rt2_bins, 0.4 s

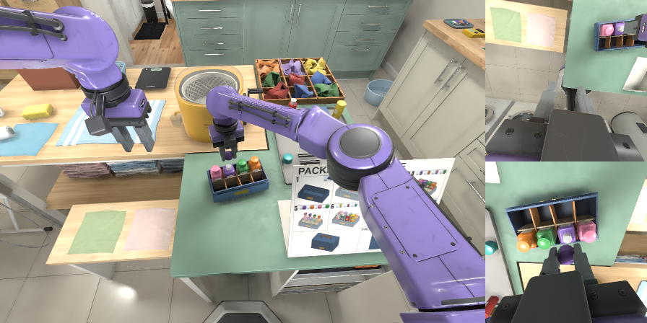R 585 47 150, 0 0 -100, -30 95 0, 26. L 448 226 351, 0 0 -100, 0 -100 0, 35. Base. Head 0 52. Camera 126 0 702, 62 0 -79, 0 -100 0

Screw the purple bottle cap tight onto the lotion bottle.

0 127 128 117 128 128 144 255 128 128 128 128 128 128 161 128 128 128 128 128
